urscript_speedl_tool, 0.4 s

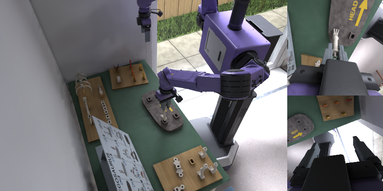R -18 708 1144, 0 100 0, -22 0 98, 94. L 77 874 718, 0 100 0, 88 0 48, 17. Base. Camera 1822, -3 74 68, 100 4 0

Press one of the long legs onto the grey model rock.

speedl(in_tool([0.000, 0.000, 0.000, 0.00, 0.00, 0.00]), a=5) # right
rq_move(0) # right
speedl(in_tool([0.002, 0.000, 0.009, 0.00, 0.00, 0.00]), a=5) # left
rq_move(255) # left
set_base([0.000, 0.000, 0.000])
